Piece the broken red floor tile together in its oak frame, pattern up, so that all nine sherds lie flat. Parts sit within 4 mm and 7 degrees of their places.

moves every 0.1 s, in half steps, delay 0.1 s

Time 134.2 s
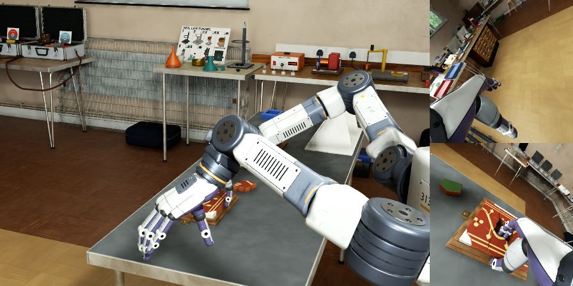C518 R502666621497600493409500541055t515511624i524581625m507581625r490542557l478541552e600581617 L485620466500600500596500528096t515512623i521394624m504394625r487393622l472396602e559586407

Rr500498507l501498505
Rr500499505l500500503
R500498500l500500503
R500492500r500500502l500500502
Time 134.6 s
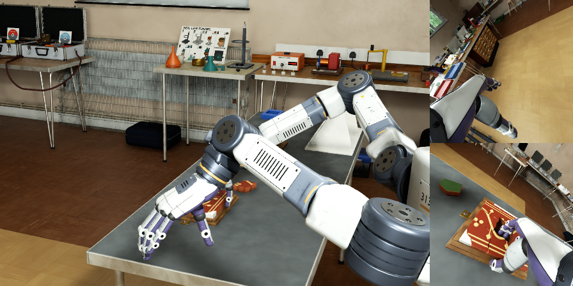C518 R502666621497600493409500541060t515509624i524584625m507584625r490541564l478540557e600581617 L485620466500600500596500528096t515512623i521394624m504394625r487393622l472396602e559586407

R500482500r500500502
R501470498
R501470498r500500501l501500501
R500482500
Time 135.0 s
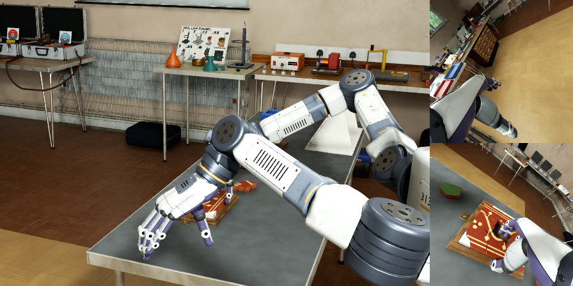C518 R502662621497600493409500541060t515509624i524584625m507584625r490541565l478540559e601579616 L485620466500600500596500528096t515512623i521394624m504394625r487393622l472396602e559586407

hold
hold
hold
R500490500l500499500
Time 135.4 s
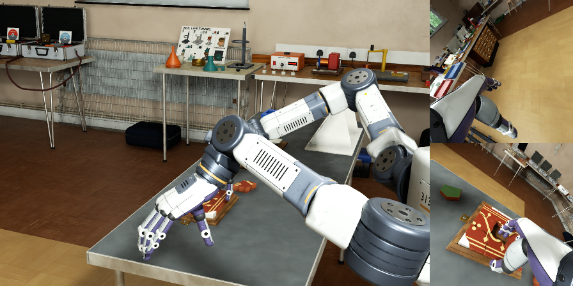C518 R502661621497600493409500541060t515509624i524584625m507584625r490540566l479540559e602579616 L485620466500600500596500528096t515512623i521394624m504394625r487393622l472396602e559586407

R502478504m500501500
R512474521503506500500
R525478540503512500500t500499500i500501500
R535486557504518498500
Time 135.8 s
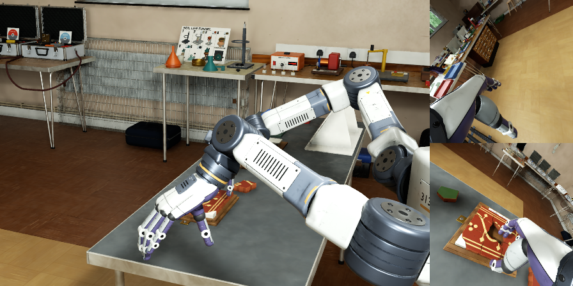C518 R504657625497600495410499544061t515509624i524584625m507585625r490540566l479539559e604576615 L485620466500600500596500528096t515512623i521394624m504394625r487393622l472396602e559586407

R540494568504520498500i500502500m500501500
R543502573502522497500
R545502574502522497500t500499500m500502500
R544502576505522496500m500501500
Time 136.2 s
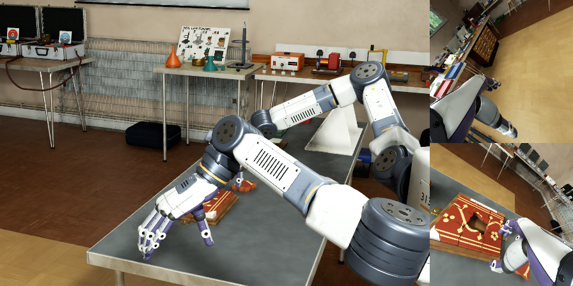C518 R513656639498600497418500557063t515508624i524586625m507586625r490540566l479539559e608573614 L485620466500600500596500528096t515512623i521394624m504394625r487393622l472396602e559586407

R541502574505522496500t500499500i500501500m500501500
R544504576505524496500t500499500
R542504575505522496500t500499500m500501500
R539512565502520497500t500499500
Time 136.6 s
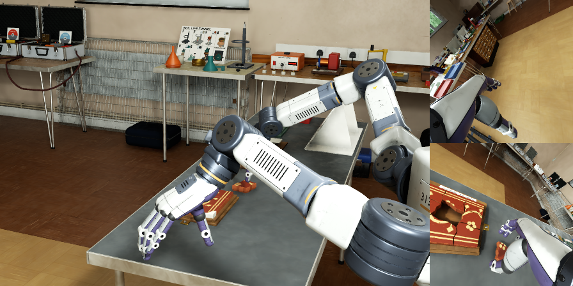C518 R522657655500600500428500569065t515507624i524587625m507587625r490540566l479539559e610572613 L485620466500600500596500528096t515512623i521394624m504394625r487393622l472396602e559586407

R531520552502516497500
R518526530
R506524512
R500516500
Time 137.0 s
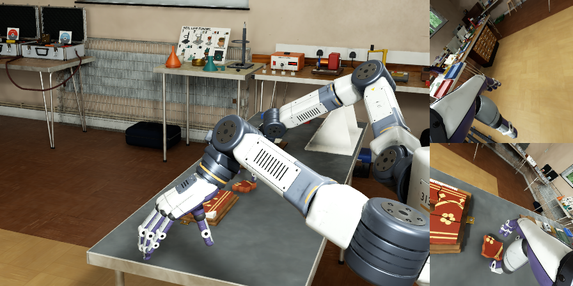C518 R526661662501600501433500574065t515507624i524587625m507587625r490540566l479539559e609573614 L485620466500600500596500528096t515512623i521394624m504394625r487393622l472396602e559586407

hold
hold
R500500500
hold
R500504500500502500500t500501500i500499500m500499500
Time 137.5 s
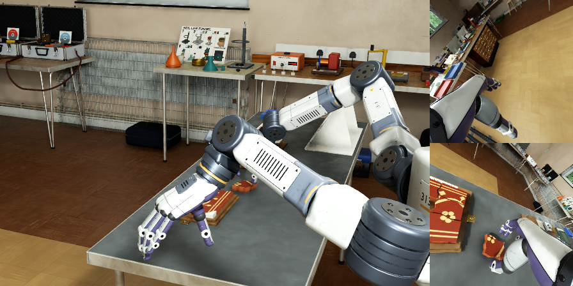C518 R526662662501600501433500574065t515507624i524587625m507587625r490540566l479539559e608573614 L485620466500600500596500528096t515512623i521394624m504394625r487393622l472396602e559586407

R500510500
R500518500t500503500i499498500
R499524502t500510500i499495500m500495500r500500499l500501499
R499524502t500503500i500498500m500498500r501500500l500501500
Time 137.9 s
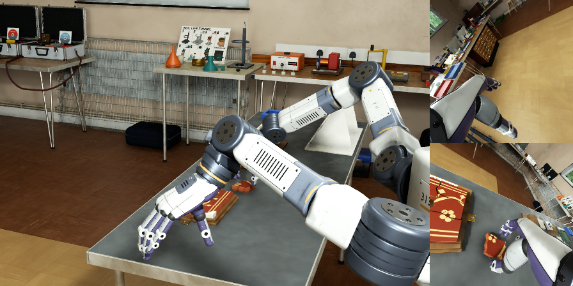C518 R526665662501600501433500575059t515510624i523584625m507585625r490540566l479539559e607574615 L485620466500600500596500528096t515512623i521394624m504394625r487393622l472396602e559586407

R500520500t500510499i500494500m500494499r500500499l500500499
R500514500t500497500i500501500m499500500r500500501l500500501
Ri500501500m500501500
Rt500494500
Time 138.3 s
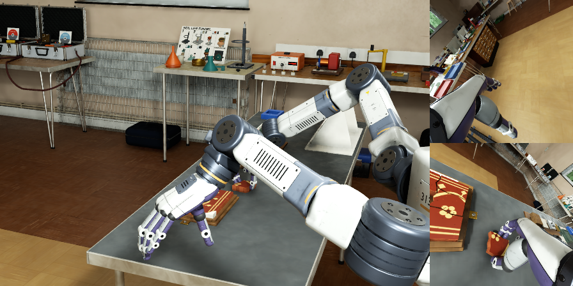C518 R526668662501600501433500575055t515512624i523583625m506583625r490540566l478539559e606576615 L485620466500600500596500528096t515512623i521394624m504394625r487393622l472396602e559586407

hold
Rt500499500
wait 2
Rt500506500i500495500m500495500
hold
Rt500505500i500495500m500495500
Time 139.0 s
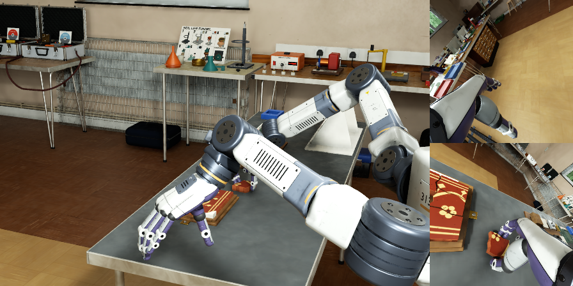C518 R526668662501600501434500575051t515514624i524579625m507580625r490540566l478539560e606576615 L485620466500600500596500528096t515512623i521394624m504394625r487393622l472396602e559586407

Rt500504500i500495500m500495500
Rt500504500i500495500m500495500
Rt500501500i501500500m499500500
Rt501509499i500497500m500498499r500500499l501500499
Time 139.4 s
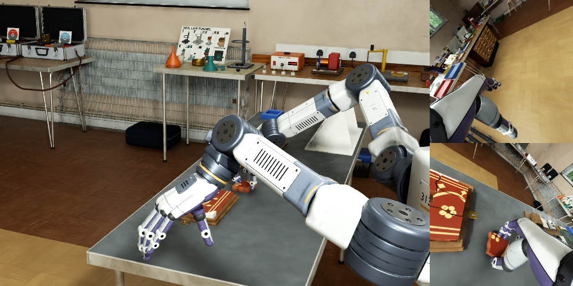C518 R526668662501600501434500575047t515515625i524576625m506577625r490540566l478539560e606576615 L485620466500600500596500528096t515512623i521394624m504394625r487393622l472396602e559586407

Rt501518497i499493499m500494498r500500497l501500497
Rt501522496i499490499m500490498
Rt501520496i499490498r500500497l501500497
Rt501521496i499487498m499488498r500500497l500500498
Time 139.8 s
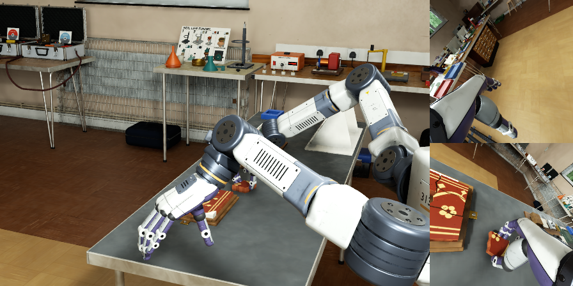C518 R526668662501600501434500575044t515518624i524577626m507577625r490540563l479539557e606576615 L485620466500600500596500528096t515512623i521394624m504394625r487393622l472396602e559586407

Rr500500497l500500498
Rr500500497l500500498
Rt502522495m500490497r500500497l500501498
hold
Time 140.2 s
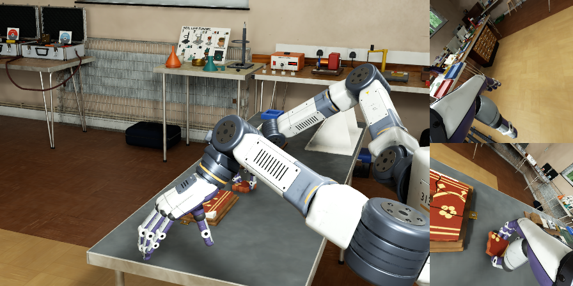C518 R526668662501600501434500575043t515517624i524576625m506576625r490540559l479540553e606576615 L485620466500600500596500528096t515512623i521394624m504394625r487393622l472396602e559586407

R500498500r500501498l500501498
R500490500
R500476500
R500456500t501522495r500501499l500501499
R496440495
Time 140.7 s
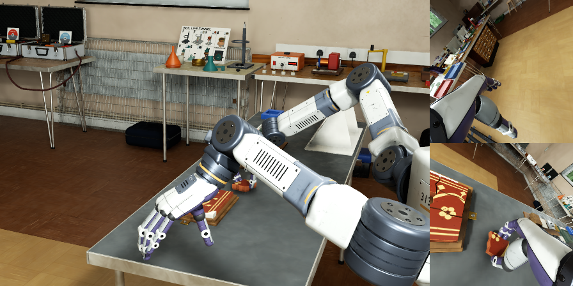C518 R526666662501600501434500575043t515517624i524576625m507576625r490541558l478541552e607574615 L485620466500600500596500528096t515512623i521394624m504394625r487393622l472396602e559586407

R479442478500498500500
R459456458500496500500r499501499
R444478445500494500500
R440494440500494500500
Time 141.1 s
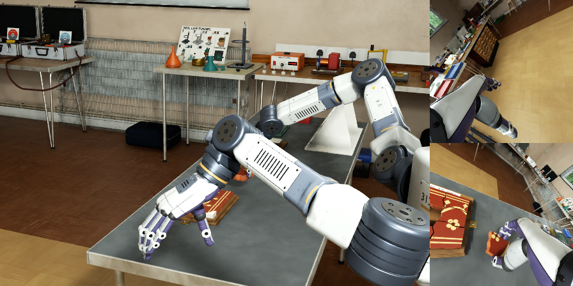C518 R520655657501600502432500574043t515517624i524576625m507576625r490542556l478542551e607571613 L485620466500600500596500528096t515512623i521394624m504394625r487393622l472396602e559586407

R438502436500494500500
R440502437500494500500
R438502436499494502500
R438504436499494502500
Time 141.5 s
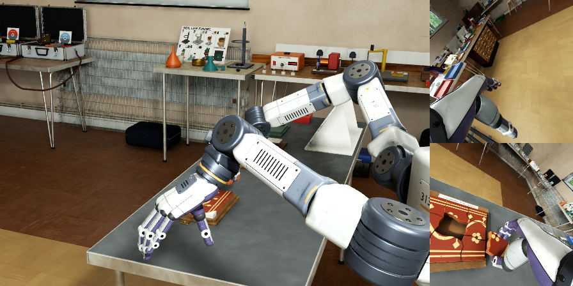C518 R508655644501600502429500571043t515517624i524576625m507576625r490542556l478542551e600575615 L485620466500600500596500528096t515512623i521394624m504394625r487393622l472396602e559586407

R438504436500494500500
R438504436500494500500
R443508442500494500500
R452512451e462540505
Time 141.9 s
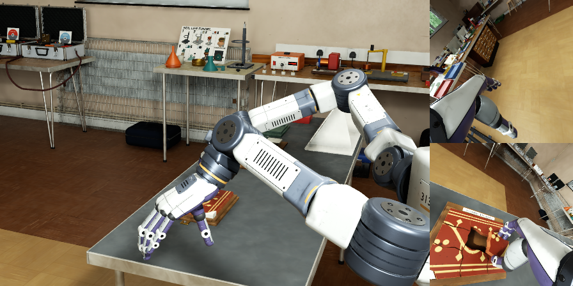C518 R495656631501600502426500568043t515517624i524576625m507576625r490542556l478542551e592583616 L485620466500600500596500528096t515512623i521394624m504394625r487393622l472396602e559586407

R469518471
R488520489
R498514496
hold
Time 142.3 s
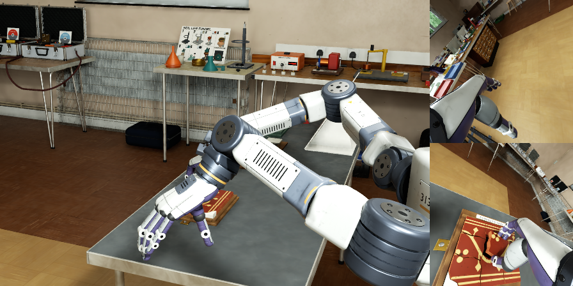C518 R490660626501600502426500567043t515517624i524576625m507576625r490542556l478542551e588587617 L485620466500600500596500528096t515512623i521394624m504394625r487393622l472396602e559586408

hold
hold
R502500501500498500500
R502500501500496500500
R502500501
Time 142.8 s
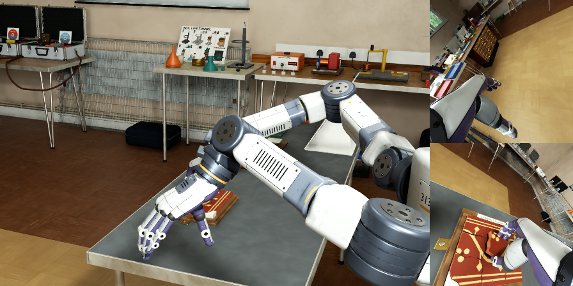C518 R490660626501600502425500566043t515517624i524576625m507576625r490542556l478542551e588587617 L485620466500600500596500528096t515512623i521394624m504394625r487393622l472396602e559586408

R502502501
hold
R500504500
R500504500
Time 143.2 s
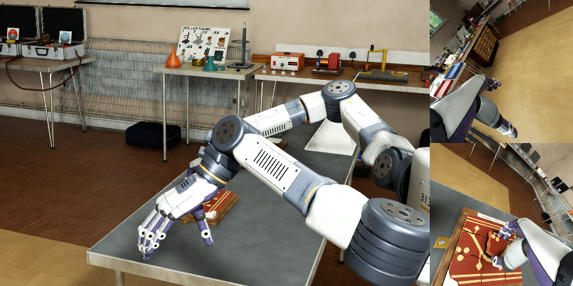C518 R490661626501600502424500566043t515517624i524576625m507576625r490542556l478542551e588587617 L485620466500600500596500528096t515512623i521394624m504394625r487393622l472396602e559586408

R501504498
R500504500
R500504500
R500506500
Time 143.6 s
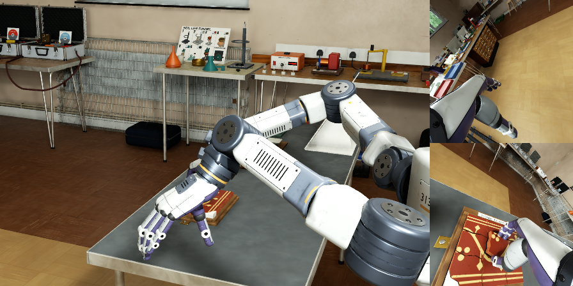C518 R490662626501600502424500566043t515517624i524576625m507576625r490542556l478542551e588587617 L485620466500600500596500528096t515512623i521394624m504394625r487393622l472396602e559586408

hold
R501504498
R500504500
R500504500
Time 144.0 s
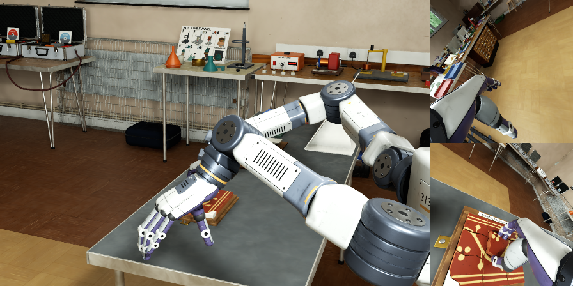C518 R491663626501600502425500566043t515517624i524576625m507576625r490542556l478542551e588588617 L485620466500600500596500528096t515512623i521394624m504394625r487393622l472396602e559586408

hold
R500502500
Rt500522496r500501499
R500502500
hold
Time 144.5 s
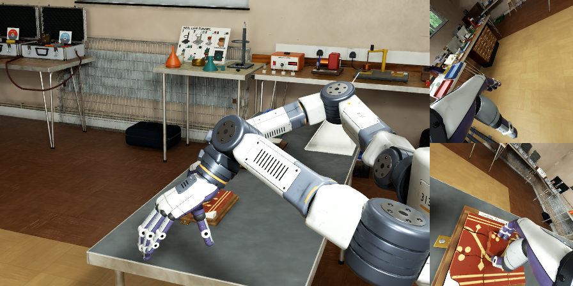C518 R490663626501600502425500566043t515517624i524576625m507576625r490543556l478542551e588588617 L485620466500600500596500528096t515512623i521394624m504394625r487393622l472396602e559586408

R500504500
hold
R500500500
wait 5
Rt501518496i499491498m500492498
R502500501t500507499i500496499m500497499
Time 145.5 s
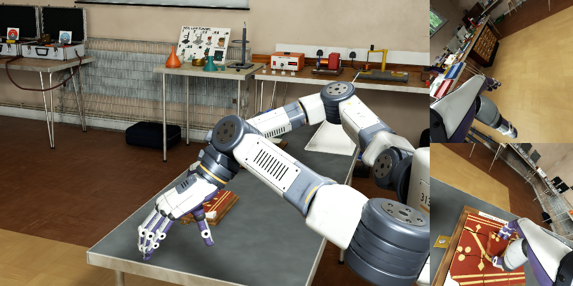C518 R490663626501600502425500566043t515517624i524576625m507576625r490543556l478542551e587588617 L485620466500600500596500528096t515512623i521394624m504394625r487393622l472396602e559586408

Rt500499500i500501500m500501500
Rt500497500i500503500m500503500
Rt500499500i500501500m500501500
Rt500498500i500503500m500503500
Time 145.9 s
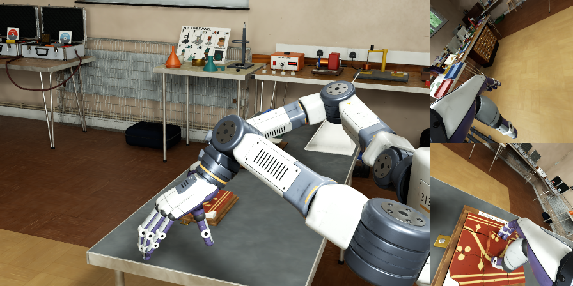C518 R491663626501600502425500566048t515515624i524578625m507578625r490543556l478542551e588588617 L485620466500600500596500528096t515512623i521394624m504394625r487393622l472396602e559586408

Rt500494500i500506500m500505500r500499502l500499501
Rr500498504l501498503
Rt500497500i500503500r500497505l501497504
Rr500499506l501499505
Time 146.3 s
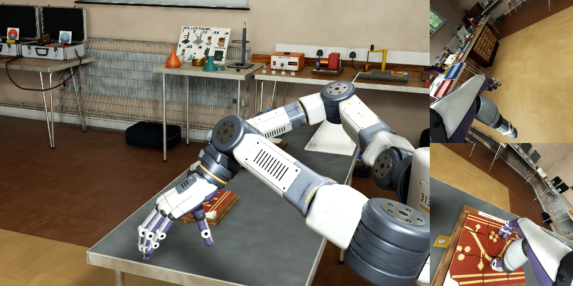C518 R491663626501600502425500566058t515510624i524584625m507583625r490541559l479540554e588588617 L485620466500600500596500528096t515512623i521394624m504394625r487393622l472396602e559586408

hold
Rr500500504l500500502
R500498500l500500502
R500494500r500500502
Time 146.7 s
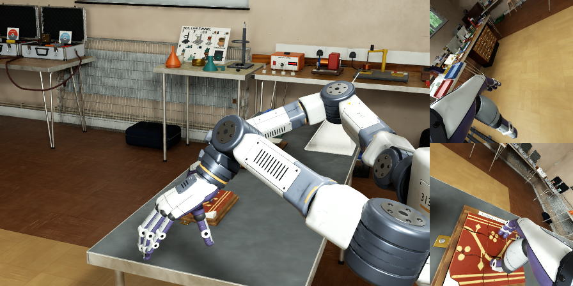C518 R491663626501600502425500566058t515510624i524584625m507583625r490540565l479539558e588588617 L485620466500600500596500528096t515512623i521394624m504394625r487393622l472396602e559586408

R500486500l500500502
R500470500
R500456500
R500464500
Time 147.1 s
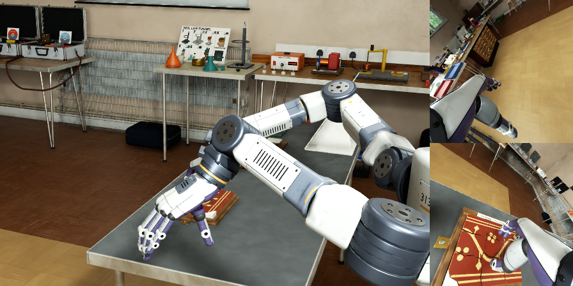C518 R491658626501600502425499566058t515510624i524584625m507583625r490541566l479539560e589586617 L485620466500600500596500528096t515512623i521394624m504394625r487393622l472396602e559586408

hold
hold
R500500500
hold
